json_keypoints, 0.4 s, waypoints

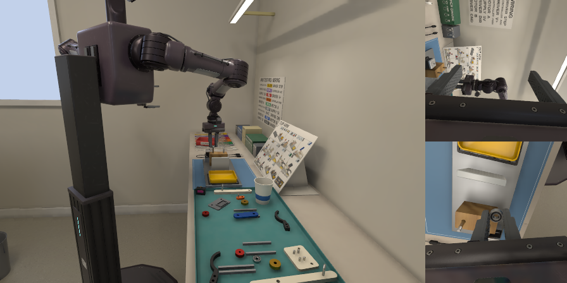R 480 -114 1010, 0 0 -100, -90 44 0, 21. L 430 305 1240, 71 -71 0, 0 0 100, 110. Base. Camera -413 -919 1349, 72 65 -26, 67 -74 2
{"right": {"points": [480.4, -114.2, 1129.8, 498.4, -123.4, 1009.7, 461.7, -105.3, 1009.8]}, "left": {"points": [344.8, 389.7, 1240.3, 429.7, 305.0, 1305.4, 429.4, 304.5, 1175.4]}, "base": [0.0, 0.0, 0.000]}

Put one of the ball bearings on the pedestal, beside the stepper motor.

{"right": {"points": [529.5, -59.8, 1129.5, 547.1, -64.4, 1009.7, 513.2, -56.2, 1009.4]}, "left": {"points": [344.8, 390.2, 1240.2, 429.7, 305.5, 1305.4, 429.4, 305.0, 1175.4]}, "base": [0.0, 0.1, 0.000]}
